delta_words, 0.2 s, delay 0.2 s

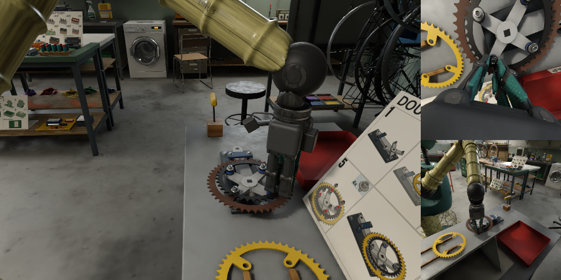R 145 346 445, 0 100 0, 51 0 86, 17. Base. Camera 1312, 0 48 87, 100 0 0

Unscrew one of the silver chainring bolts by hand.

R left 12 near 7 cw 53 B500500500
